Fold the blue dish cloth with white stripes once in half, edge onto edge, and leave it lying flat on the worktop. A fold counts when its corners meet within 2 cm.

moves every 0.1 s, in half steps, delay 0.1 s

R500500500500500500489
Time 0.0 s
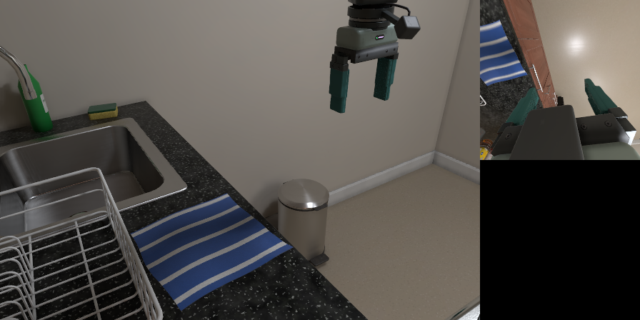C529 R550561404500600500588500548094e551456336

R488504505500504500500
R471512509500510500472
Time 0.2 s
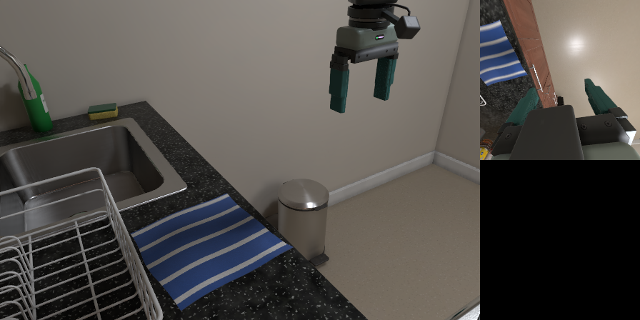C529 R550561404500600500588500548089e551456336

R451520513500514500500
R435528518500518500479
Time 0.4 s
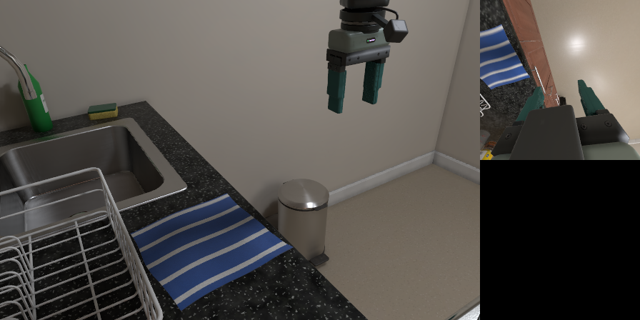C529 R546562405500600500590500544066e549457337

R426536521500522500500
R418542524500526500482
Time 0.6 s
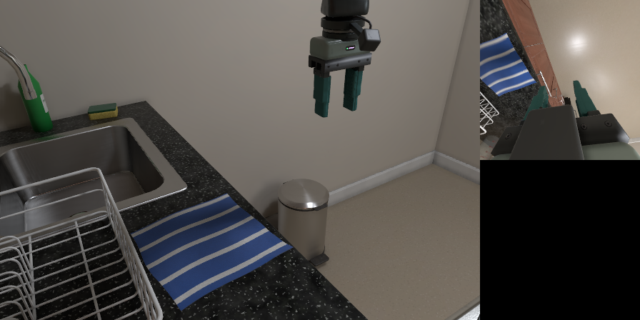C529 R538566407500600500593500537048e545460340

R416548524500526500500
R417550523500526500492
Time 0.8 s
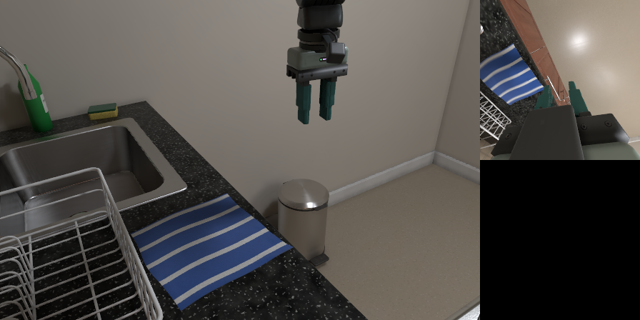C529 R529571410500600499596500527034e539464343

R416556524501526502500
R421558524503524500500
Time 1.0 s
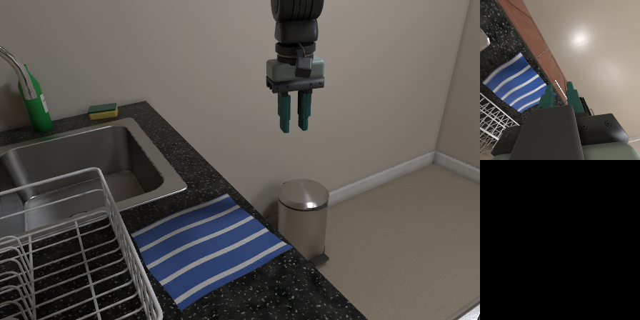C529 R520576412500600499598500518027e533470346

R420562523502524499500
R424562522500522500500
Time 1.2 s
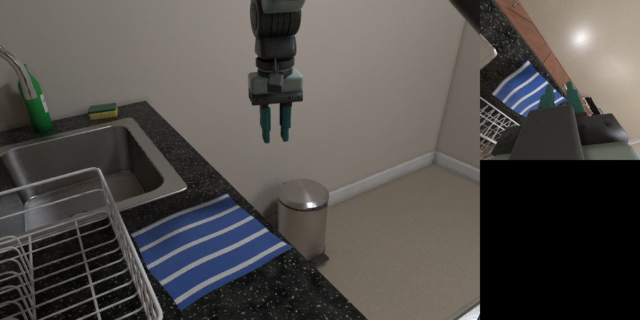C529 R511583415500600500600500509027e527476349

R426566521500522500500
R430568520501522502500
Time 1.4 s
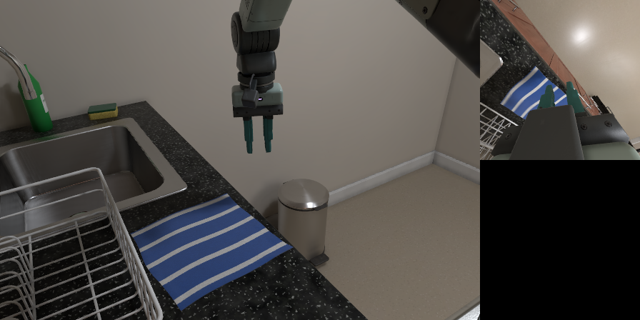C529 R503590418500600500600500500027e522484352

R436570517501520502500
R445566515501516502500
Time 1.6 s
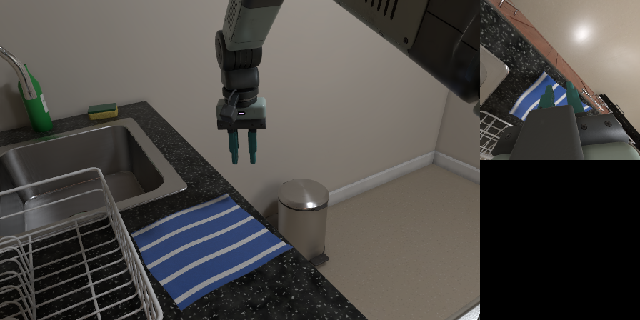C529 R495598419500600500600500492027e517493354

R453556513500512500500
R465546511500510500500
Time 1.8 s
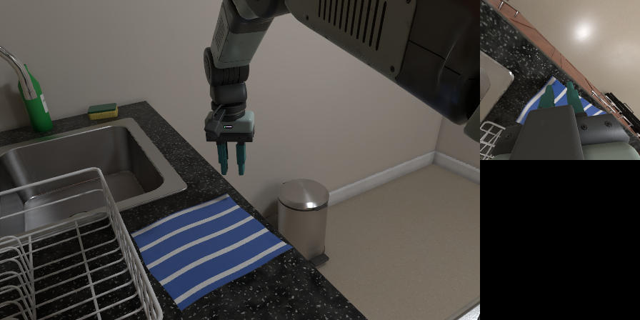C529 R489604421500600500599500486027e513502355

R478530508503506500500
R493514504
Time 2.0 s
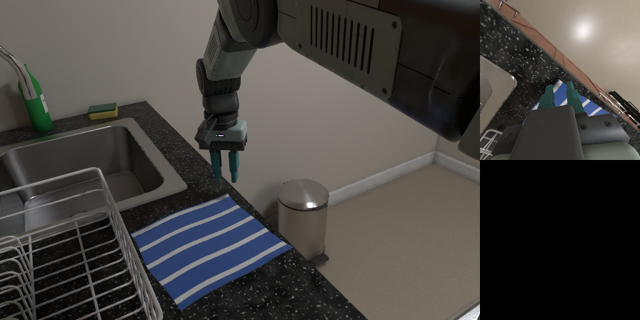C529 R486609422500600499598500483027e511509356

hold
hold
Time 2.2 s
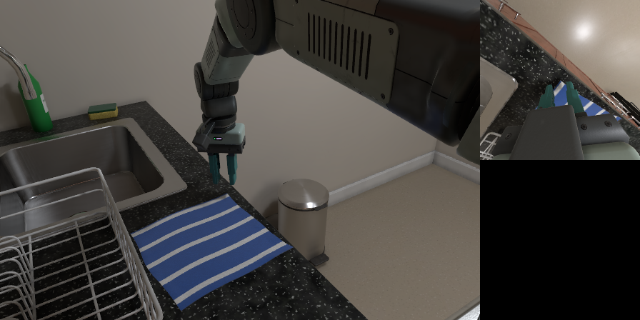C529 R485610422500600500598500482027e510511356

R500502500
R502514499
R502530499500502500500
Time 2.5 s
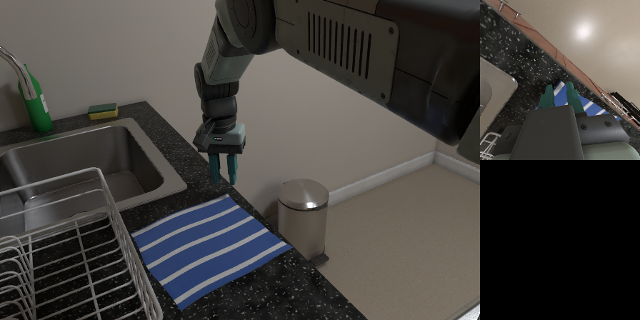C529 R485610422500600500598500482027e510511356

R502534499
R500530500
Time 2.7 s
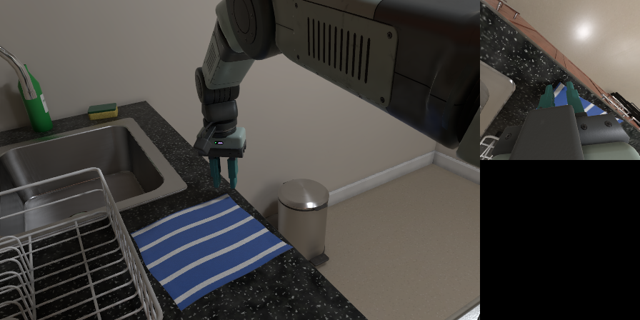C529 R486613422500600500598500482027e510513356

R500524500
R500520500
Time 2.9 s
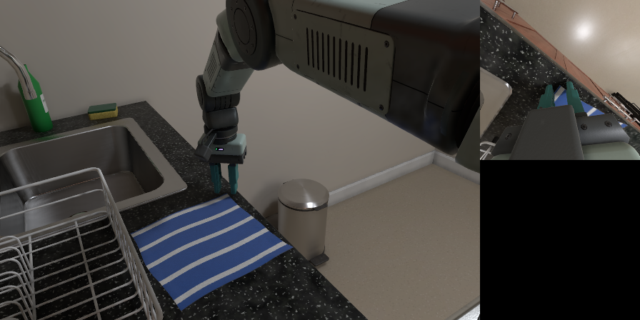C529 R486617422500600500598500482027e510516356

R500510500
R502508499500500500497
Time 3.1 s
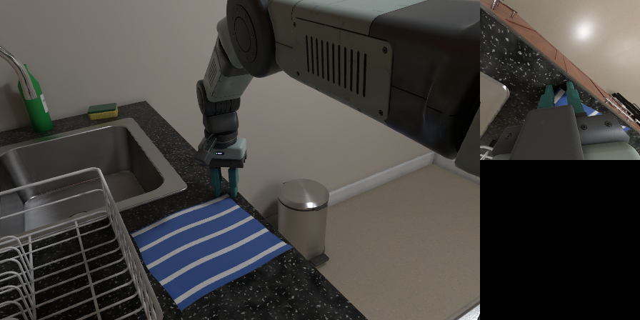C529 R486618422500600501598500482027e510517356

R502510499500500500490
R502508499500500500490
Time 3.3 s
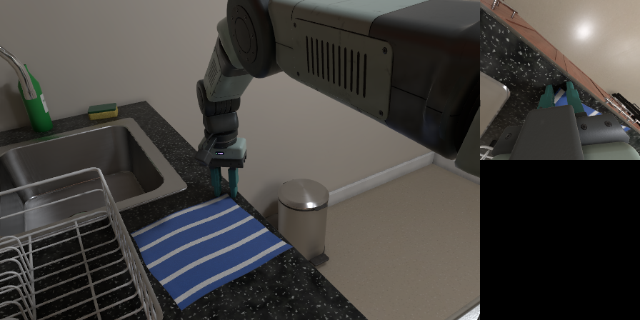C529 R486618422500600500598500482027e510517356

R500508497499500498491
hold
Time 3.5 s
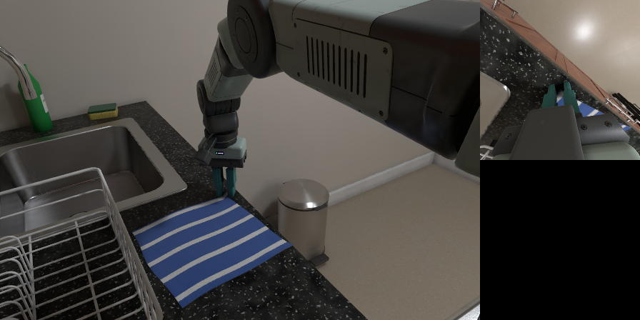C529 R486618422500600500598500482017e510517356

hold
R503508497500500500503
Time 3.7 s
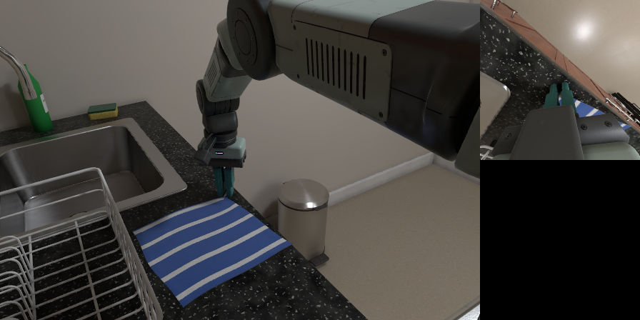C529 R485618422500600500598500482010e510518356

R503508497500500500495
R503508497500500500495
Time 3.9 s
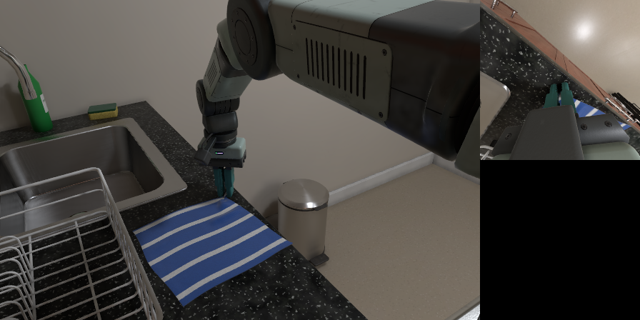C529 R485618422500600500598500482010e510518356

R503508497500500500495
R502508499500500500495
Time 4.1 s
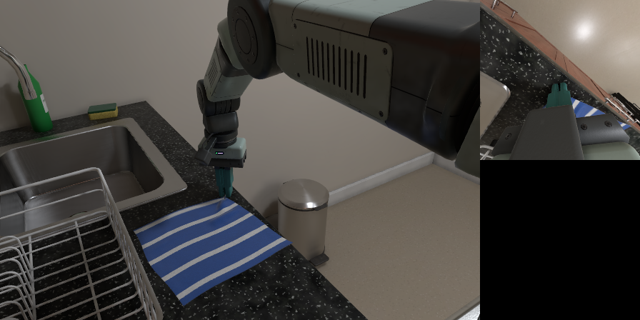C529 R485618422500600500598500482003e510518357

hold
hold
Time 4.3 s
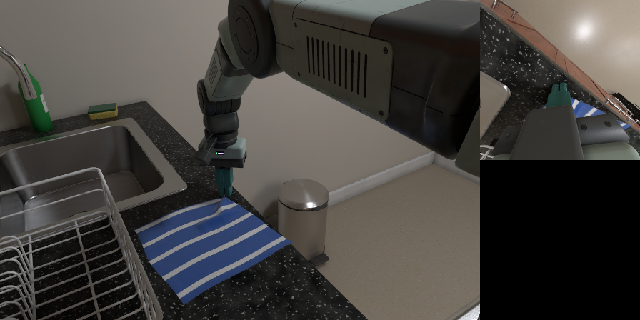C529 R485618422499600500598501482003e510518357

hold
hold
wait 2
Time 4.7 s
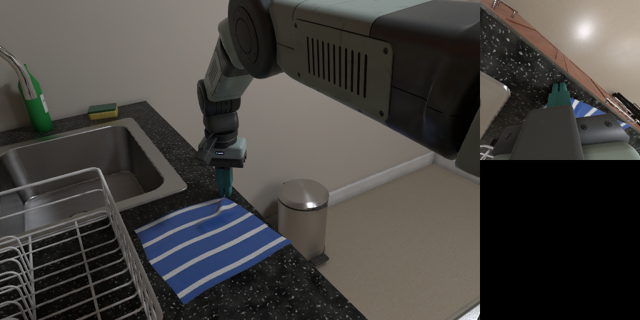C529 R485618422499600500598501482002e510518357

R501492489
R499474477
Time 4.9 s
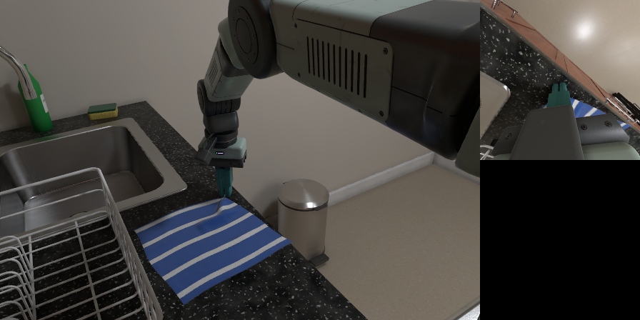C529 R485618422499600500598501482002e510518357

R500452466
R504442455499496498500
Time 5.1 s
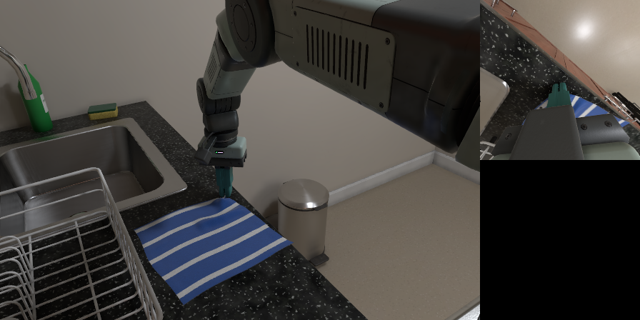C529 R485616420499600500598501482002e510512356

R508442444499486498500
R515448437500474500500
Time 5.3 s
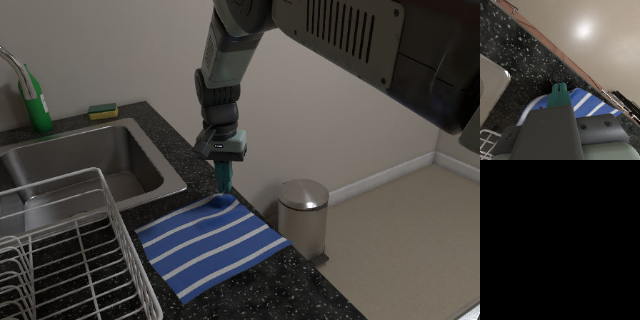C529 R486610415500600500598500483002e509502353

R525462445498468501500
R532472457498464501500
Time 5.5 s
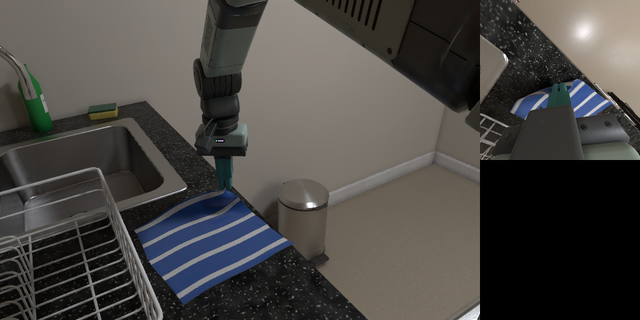C529 R487604408500600501600500492002e510492350

R534482469501462504500
R533486475502462506500
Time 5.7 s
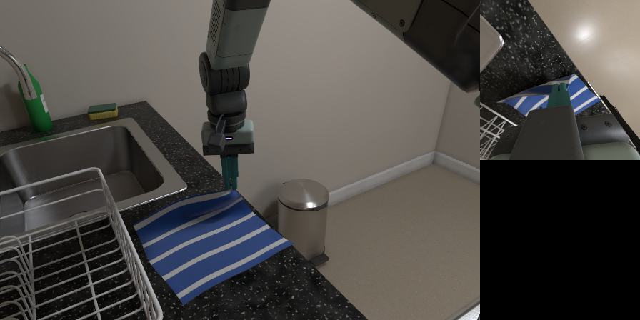C529 R491601404499600500600501505002e513485349

R533488477502464506500
R529492478502464509500
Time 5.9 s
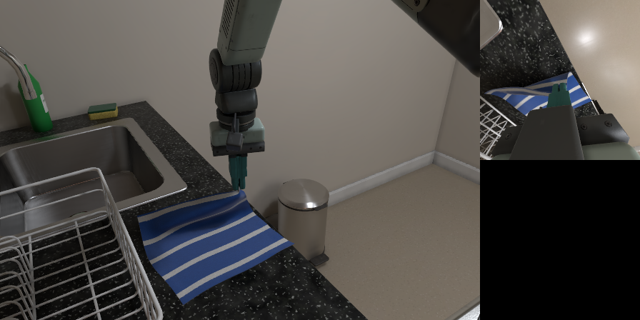C529 R494599401497600501598503520002e517481348

R528496477503464510500
R523500475505464512500
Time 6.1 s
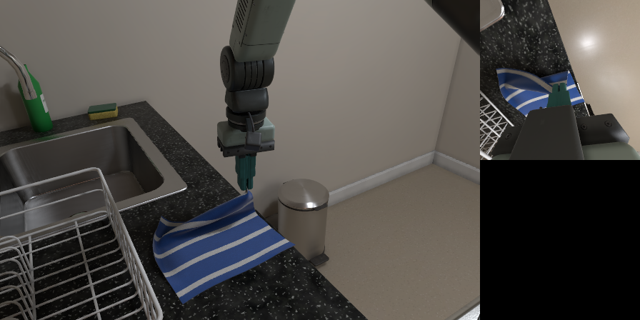C529 R498598398493600502594506533002e523478349

R521504475506466513500
R521508475509468516500
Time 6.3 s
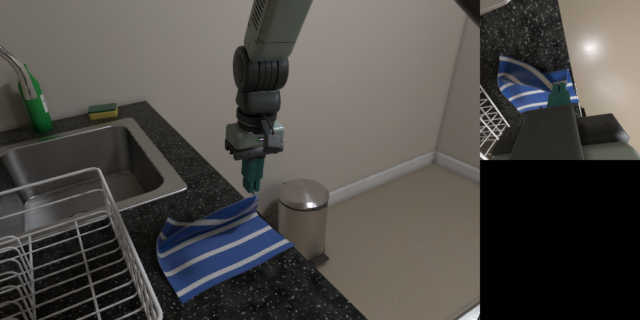C529 R500598396489599502589509546002e529475349

R518510477510468518500
R516512479511470519500
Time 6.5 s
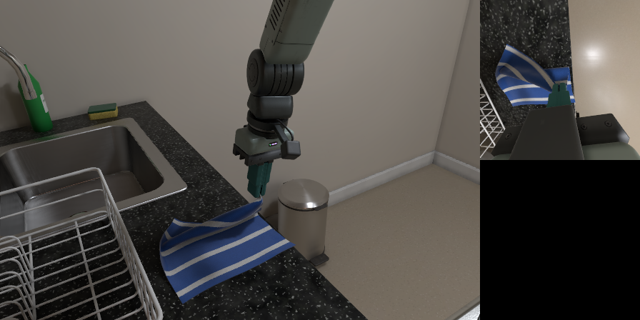C529 R502599393483598504582512556002e536474350

R515512480514472520500
R516512481515472521500
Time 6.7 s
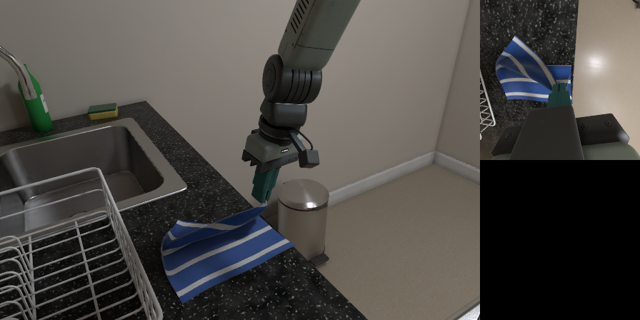C529 R504600390475597505574515566002e545475351

R514514483518474521500
R513516484521476522500
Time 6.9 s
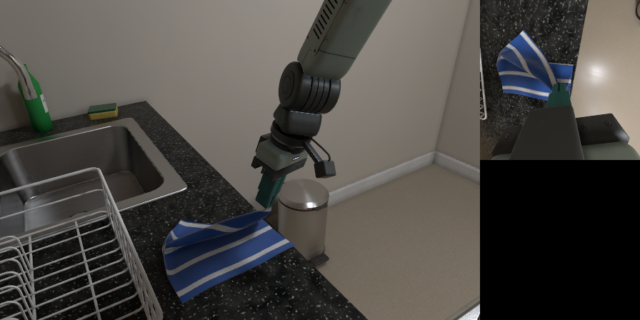C529 R506602388467594508565516575002e555477353

R513518484521476522500
R512518487522478520500
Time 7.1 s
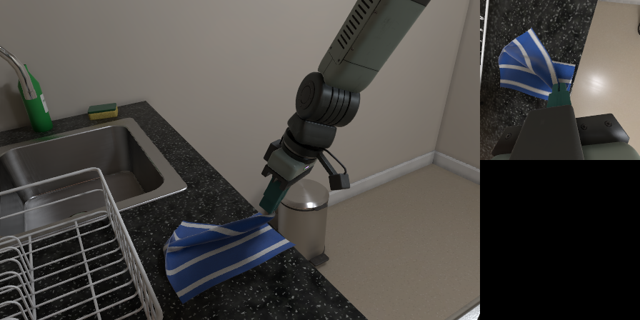C529 R507604387459590512556515581002e565481353

R512522487524480519500
R510526487527480519500
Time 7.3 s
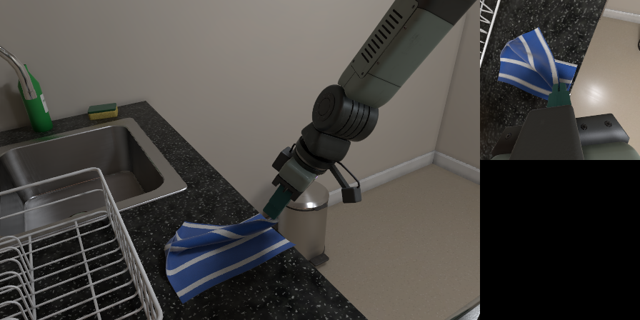C529 R509605385451586515548512587002e576487353

R508528488527482517500
R508528488524484513500
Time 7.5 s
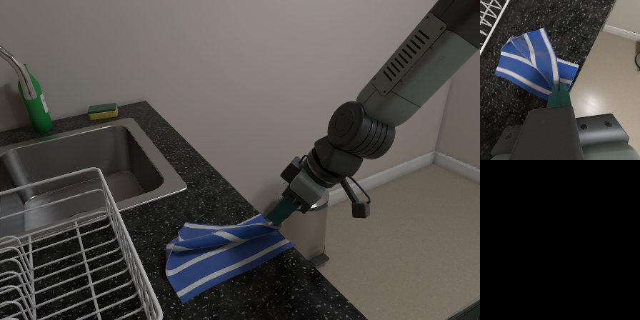C529 R510608384444581520541506591002e586494353

R505518493514490507500
hold
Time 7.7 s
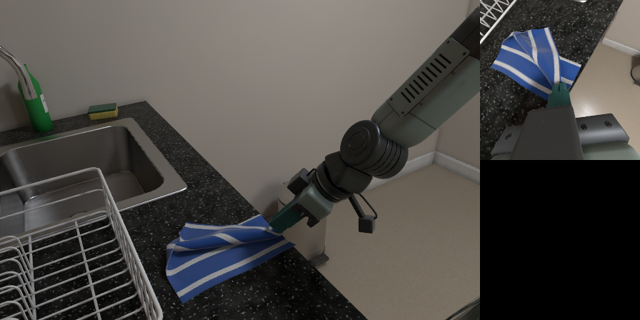C529 R511611383439575524535499594002e593502351

R500500500500500500500
hold
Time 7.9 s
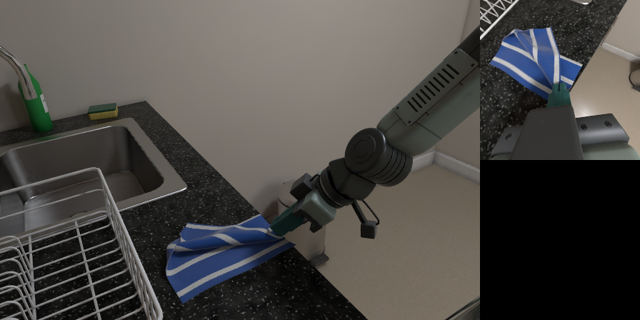C529 R511612382438574524533498594002e594504351

R500500500500500500526
hold
hold
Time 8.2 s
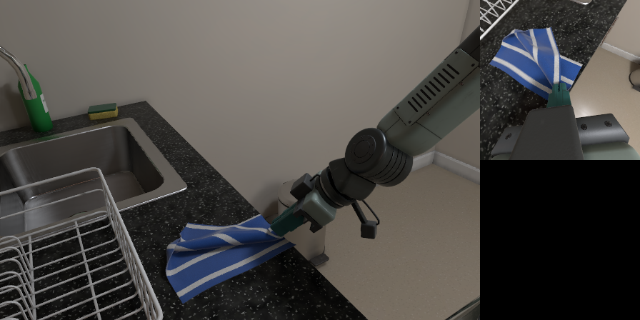C529 R511612382438574524533498594002e594504351

hold
hold
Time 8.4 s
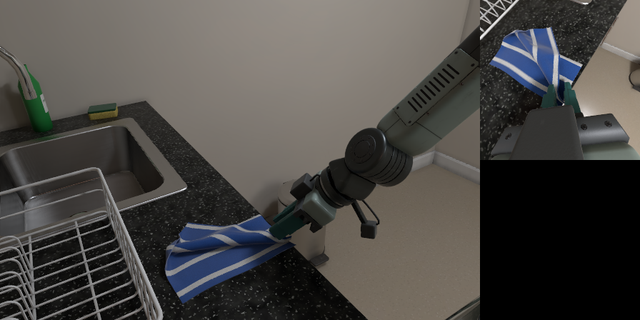C529 R511612382438574524533498594026e594504351

hold
R502498499
R515490493499500496500
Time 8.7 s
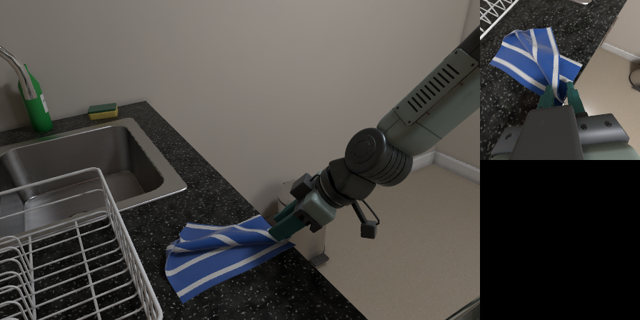C529 R511612382438574524533498594028e594504351

R525480487497500490500
R524470488492500481500
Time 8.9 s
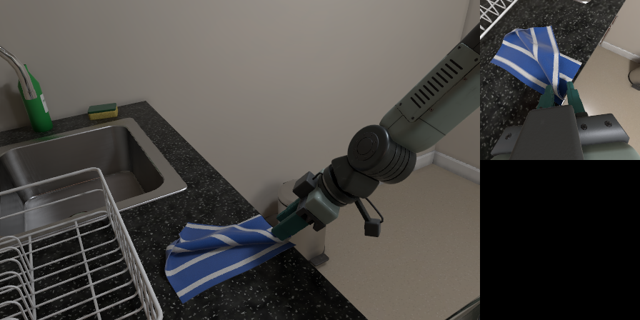C529 R513610381439576523533498594028e594502350

R514462491485502473500
R496462498480504473500
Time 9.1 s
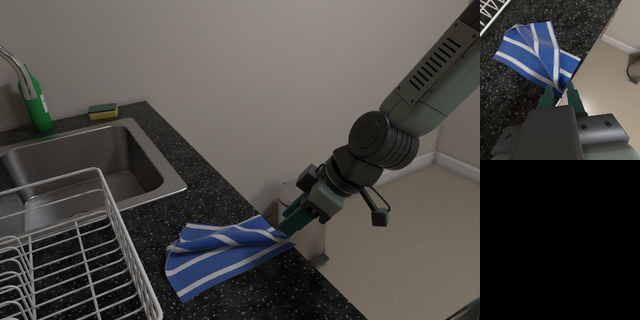C529 R515607380446582521533498594028e590493350

R477466507475508474500
R465472511475512474500
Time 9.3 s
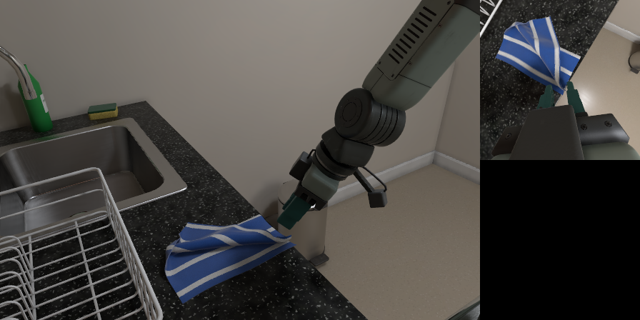C529 R514603380455588515536503593028e580483350

R455476515478514474500
R439484520482516476500
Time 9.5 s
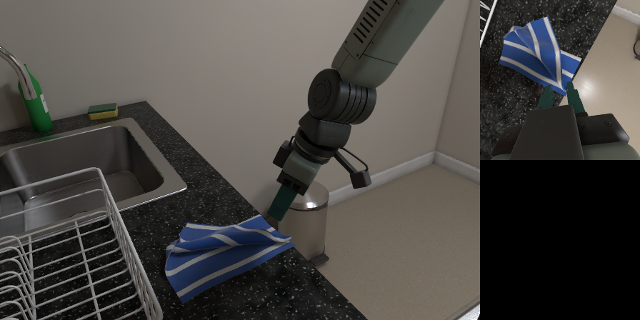C529 R510600381464593508541507591028e566476350

R420490526488520476500
R408494530492520478500
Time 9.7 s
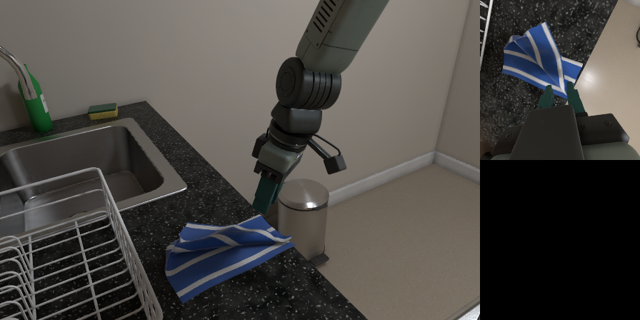C529 R503598384473596505547509588028e552473350

R408496533495518481497
R408502533493518482497
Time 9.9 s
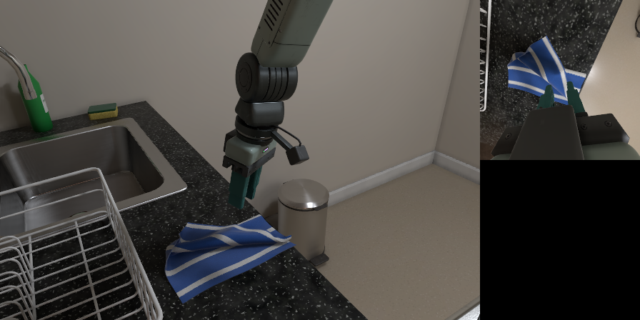C529 R492598387481598504555508583028e536473349

R409510532495518481500
R418524527496516483500
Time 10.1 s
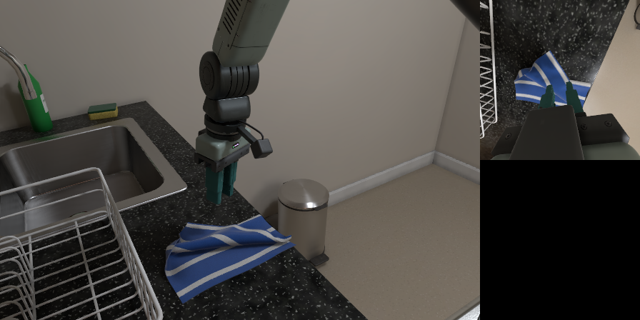C529 R482598391488599502561506579025e524476348

R433534523497514484500
R447536518498512488500
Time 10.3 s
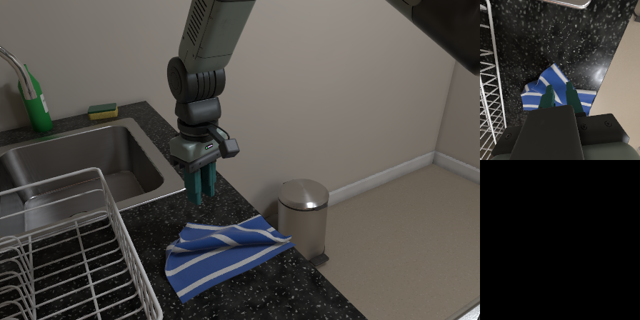C529 R474601394495600501566503575025e513482347

R460530515499510493500
R478518508
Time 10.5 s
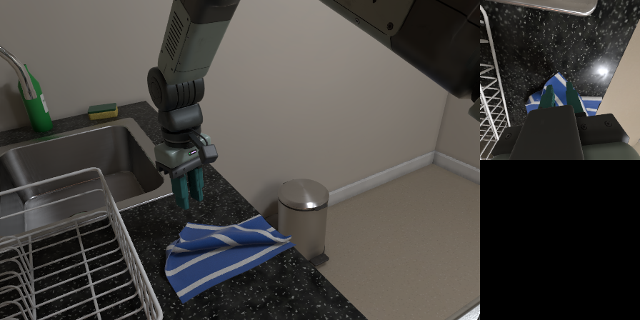C529 R469605396499600500569501573025e506489347

hold
R498500501502500499500
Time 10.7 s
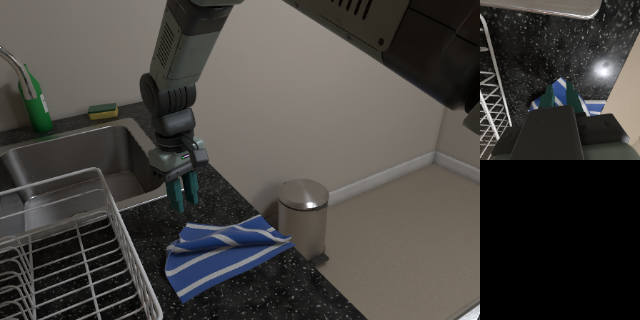C529 R467606396500600500570500571025e503493347

R500500500
hold
